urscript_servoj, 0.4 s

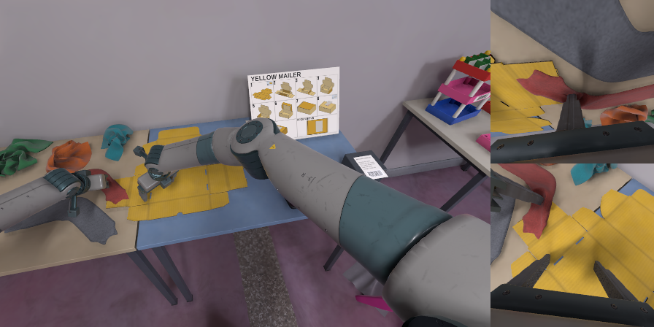R joints 76 -12 -119 47 81 -38 35, 734 190 799, 36 27 -89, 60 -80 0, 109. L joints 59 45 -84 72 43 -37 49, 794 391 799, 62 -1 -78, 0 100 -1, 0. Torso joints 787. Base. Camera 126 -17 1513, 67 -15 -72, -21 -98 0
servoj([1.3219, -0.2099, -2.0794, 0.8133, 1.4115, -0.6634, 0.6049]) # right
rq_move(37) # right
servoj([1.0212, 0.7813, -1.4615, 1.2592, 0.7574, -0.6463, 0.8466]) # left
rq_move(255) # left
set_torso([0.787])
set_base([0.000, 0.000, 0.0000])

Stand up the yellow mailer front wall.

servoj([1.2960, -0.2241, -2.0729, 0.7627, 1.4352, -0.6686, 0.5565]) # right
servoj([1.0807, 0.6923, -1.5136, 1.0411, 0.9471, -0.5744, 0.6687]) # left
set_torso([0.785])
set_base([0.000, 0.000, 0.0001])
